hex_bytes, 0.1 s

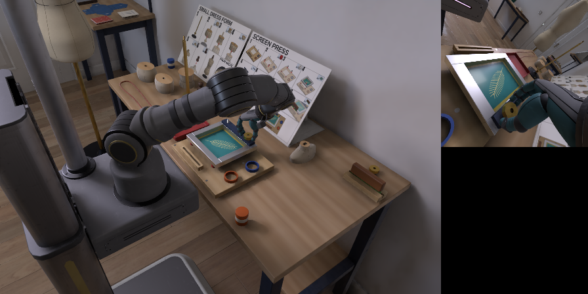R 89 682 879, 1 100 0, -73 1 68, 37, tips 13 14 105, 18 63 105, 3 64 105. Base. Camera 762, 0 64 77, 100 0 0

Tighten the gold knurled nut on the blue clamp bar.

7FF7F98017F67FD55CA4180181B8018007D58018007DB800800800800
